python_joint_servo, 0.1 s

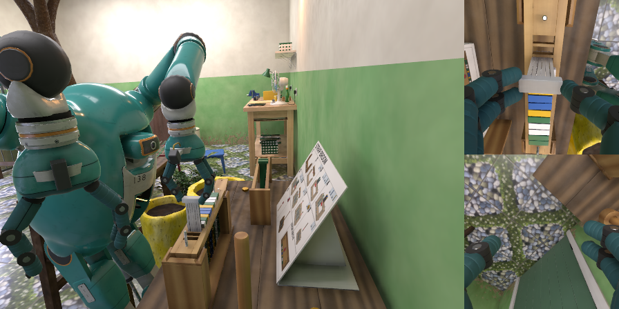R joints 79 125 -62 121 114 -84 -29, 310 -462 293, 0 0 -100, 68 74 0, 84, tips 0 -51 145, 12 50 147, -12 50 147. L joints 143 9 -105 78 -48 65 -95, 363 -184 244, 2 1 -100, -100 -5 -2, 38, tips 0 27 145, 12 -28 147, -12 -27 146. Torso joints 451. Base. Camera 589 -726 504, -21 94 -28, 98 20 -6
right.servo_j([1.381, 2.177, -1.074, 2.105, 1.991, -1.462, -0.506])
right.gripper.move(0.084)
right.move_thumb(0.000, -0.051, 0.145)
right.move_index(0.012, 0.050, 0.147)
right.move_middle(-0.012, 0.050, 0.147)
left.servo_j([2.495, 0.151, -1.828, 1.358, -0.834, 1.134, -1.653])
left.gripper.move(0.038)
left.move_thumb(0.000, 0.027, 0.145)
left.move_index(0.012, -0.028, 0.147)
left.move_middle(-0.012, -0.027, 0.146)
torso.move(0.451)
base.move(0.000, 0.000, 0.000)

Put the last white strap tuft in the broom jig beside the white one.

right.servo_j([1.379, 2.174, -1.076, 2.104, 1.989, -1.461, -0.505])
right.move_index(0.012, 0.050, 0.146)
right.move_middle(-0.012, 0.051, 0.146)
left.servo_j([2.470, 0.124, -1.862, 1.367, -0.848, 1.081, -1.643])
left.gripper.move(0.023)
left.move_thumb(0.000, 0.018, 0.142)
left.move_index(0.012, -0.019, 0.145)
left.move_middle(-0.012, -0.020, 0.145)
